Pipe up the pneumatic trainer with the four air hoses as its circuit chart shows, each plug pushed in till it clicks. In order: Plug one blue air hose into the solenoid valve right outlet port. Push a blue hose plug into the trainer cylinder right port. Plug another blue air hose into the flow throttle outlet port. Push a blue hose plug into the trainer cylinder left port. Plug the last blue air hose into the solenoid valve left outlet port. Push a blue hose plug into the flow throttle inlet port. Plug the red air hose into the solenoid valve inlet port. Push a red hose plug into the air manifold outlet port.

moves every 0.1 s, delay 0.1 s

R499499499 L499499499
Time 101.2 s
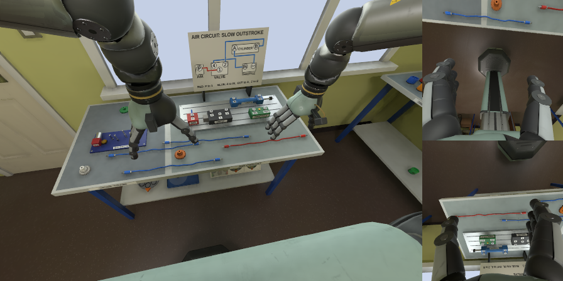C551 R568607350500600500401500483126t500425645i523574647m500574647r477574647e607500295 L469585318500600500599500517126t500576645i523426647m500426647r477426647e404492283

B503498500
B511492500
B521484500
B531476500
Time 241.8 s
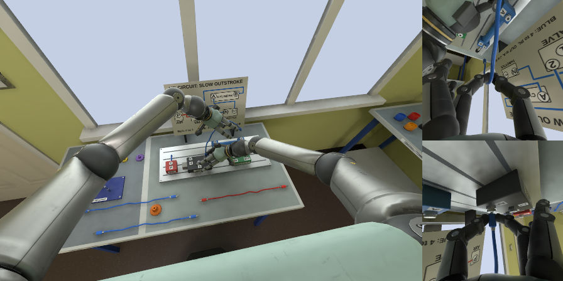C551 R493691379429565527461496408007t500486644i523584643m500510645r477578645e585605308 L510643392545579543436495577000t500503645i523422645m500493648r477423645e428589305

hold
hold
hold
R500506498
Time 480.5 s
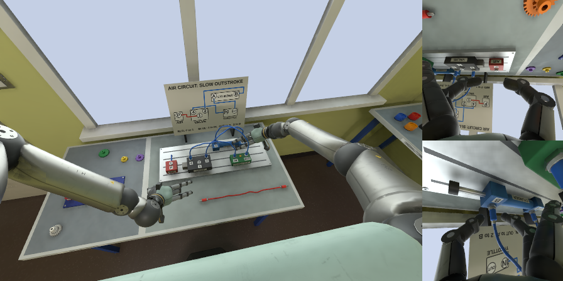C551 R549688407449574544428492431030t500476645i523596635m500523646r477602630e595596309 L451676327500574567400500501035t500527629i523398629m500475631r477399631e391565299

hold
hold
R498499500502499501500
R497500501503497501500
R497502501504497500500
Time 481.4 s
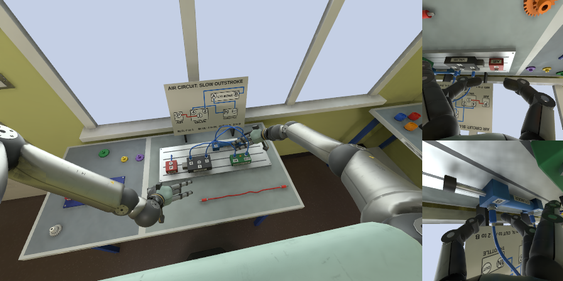C551 R547690408444569547434498425030t500476645i523596635m500523646r477602630e592598309 L451676327500575567400500501035t500527629i523398629m500475631r477399631e391565299

R497500501503498501500
hold
hold
hold
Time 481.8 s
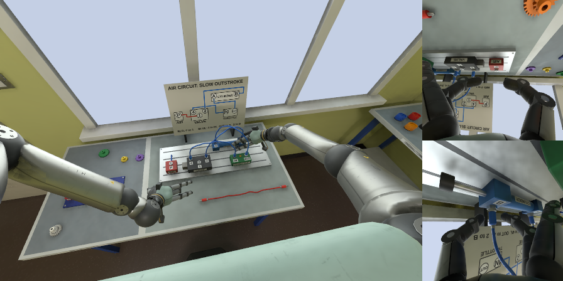C551 R546691409443567548436500424030t500476645i523596635m500523646r477602630e590599310 L451676327500574567400500501035t500527629i523398629m500475631r477399631e391565299

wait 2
Rt500502500i500507494m500499500r500501499
Rt500505500m500496500
R499499498t500505500
Rt500505500m500496500
Rt500505500m500496500
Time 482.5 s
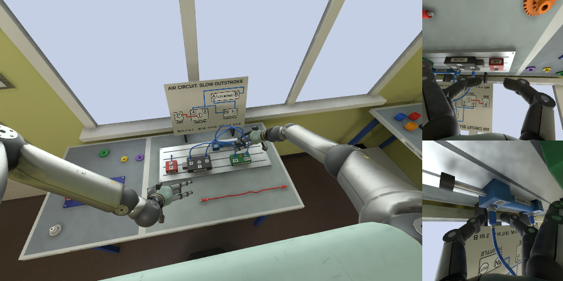C551 R546691409443567548435500424022t500480645i523600631m500520646r477601631e590599310 L451676327500574567400500501035t500527629i523398629m500475631r477399631e391565299

Rt500505500m500496500
Rt500505500m500496500
Rt500505500m500496500
Rt500499500m500496500
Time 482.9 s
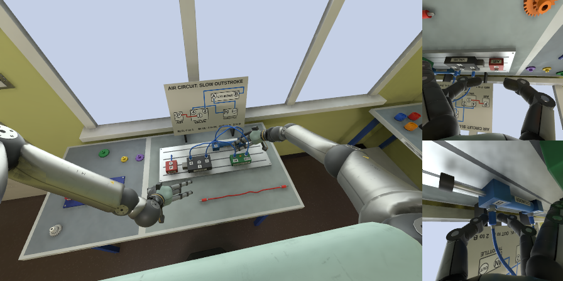C551 R546691409443567548435500424013t500485645i523601631m500515646r477601631e590599310 L451676327500574567400500501035t500527629i523398629m500475631r477399631e391565299

Rt500499500m500496500
Rt500507498m500492497r500501499
Rt500519492i500499501m500477488r500498501
Rt500529484i500496503m500464476r500496504
Rt500529482i500493505m500461473r500494505
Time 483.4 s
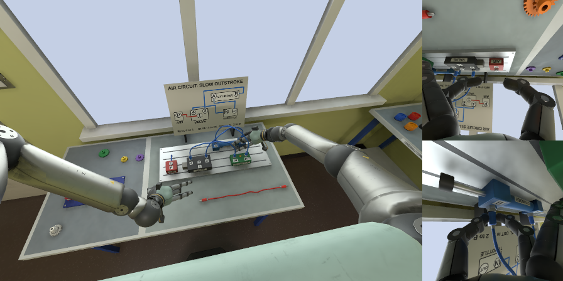C551 R546691409443567548435500424008t500486645i523600632m500512646r477598633e590599310 L451676327500575567400500501035t500527629i523398629m500475631r477399631e392565299

Rt500529483i500493505r500494504
Rt500528484i500493505r500494504
Ri500493504r500495503
Ri500493504r500493504
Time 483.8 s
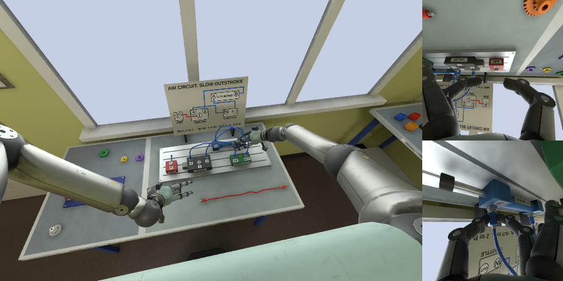C551 R546691409443567548435500424007t500488644i523591638m500512646r477591638e590599310 L451676327500575567400500501035t500527629i523398629m500475631r477399631e391565299

Ri500493504r500493504
Ri500493504r500493504
Ri500493504r500494503
hold
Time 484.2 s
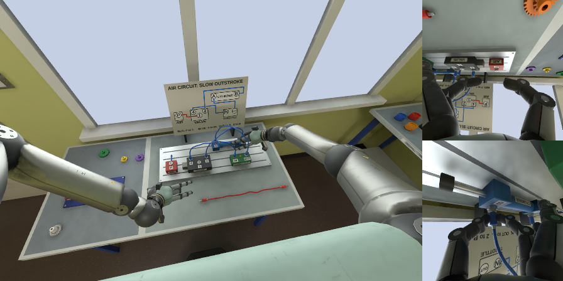C551 R546691409443567548435500424007t500488644i523583643m500512646r477583643e590599310 L451676327500575567400500501035t500527629i523398629m500475631r477399631e391565299

Ri500496502r500496502
hold
hold
R500499497
R500501497
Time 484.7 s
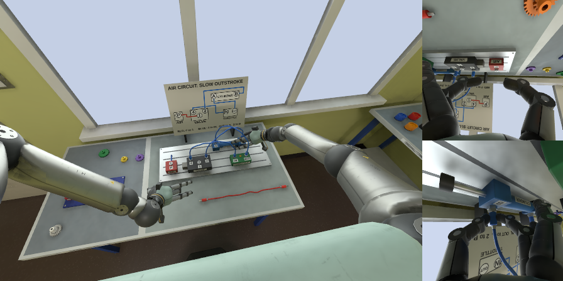C551 R546691409443567548435500424007t500488644i523578645m500512646r477579645e590599310 L451676327500575567400500501035t500527629i523398629m500475631r477399631e391565299

R500502497
R500504497
R500506497
R500508497
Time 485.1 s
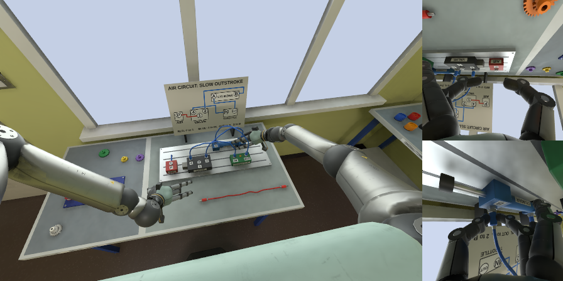C551 R546691410443566548436500424007t500488644i523578645m500512646r477578645e589599311 L451676328500574567400500501035t500527629i523398629m500475631r477399631e392565299

R500509497
R501510496
hold
hold
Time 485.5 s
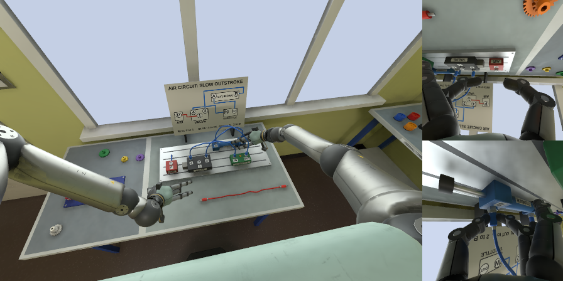C551 R546692411442566549436500424007t500488644i523578645m500512645r477578645e587600312 L451676328501574567400500501035t500527629i523398629m500475631r477399631e392565300

hold
R500507496
R500503496
R500501496
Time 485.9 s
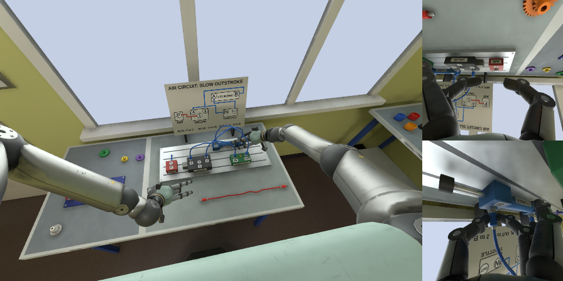C551 R546692410443566548435500424007t500488644i523578645m500512645r477578645e588599311 L451676328501574567400500501035t500527629i523398629m500475631r477399631e392565300

R500498497
hold
hold
Rt500521489m500468482r500499500
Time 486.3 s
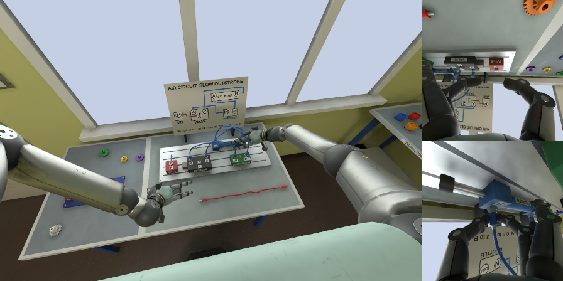C551 R546691409443567548435499424007t500488644i523578645m500512646r477578645e590599310 L451676327500575567400500501035t500527629i523398629m500475631r477399631e391565299

Rt500508497m500488496r500499500
Rt500499500m500500501r500501500
Rm500501500r500501500
R499499498t500500499
Rt500500499m500500499
